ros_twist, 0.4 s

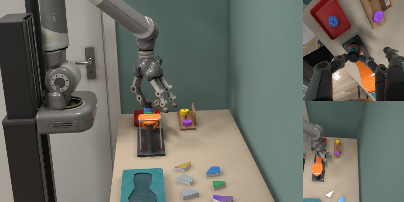R 378 -6 134, 0 0 -100, 81 -58 0, 27, tips 0 -26 176, 30 95 176, 0 24 178, -30 95 176. Camera 374 -1842 755, 1 95 -32, 100 -2 -4

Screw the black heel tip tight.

twist: {linear: {x: 0.000, y: 0.000, z: -0.002}, angular: {x: 0.00, y: 0.00, z: -0.01}}
gripper: {position: 0.034}
thumb: {thumb_x: 0.000, thumb_y: -0.049, thumb_z: 0.013}
index: {index_x: 0.000, index_y: 0.000, index_z: 0.000}
middle: {middle_x: 0.000, middle_y: 0.061, middle_z: 0.019}
ring: {ring_x: 0.000, ring_y: 0.000, ring_z: 0.000}
